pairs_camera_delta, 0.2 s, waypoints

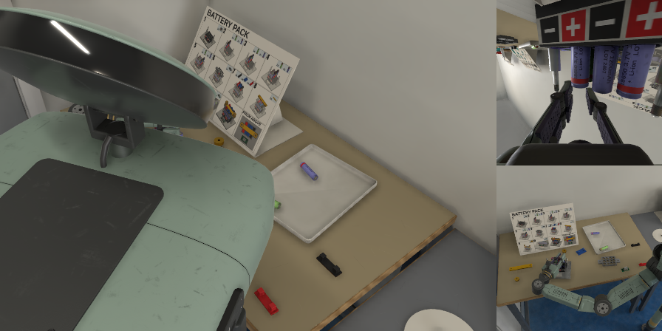R -202 -114 1352, 100 6 1, 3 -65 76, 23. Base. Camera 925, 0 -75 -67

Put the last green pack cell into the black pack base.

position x=+10 y=-26 z=-34 rotation rx=+1.5 ry=-2.0 rz=+2.2
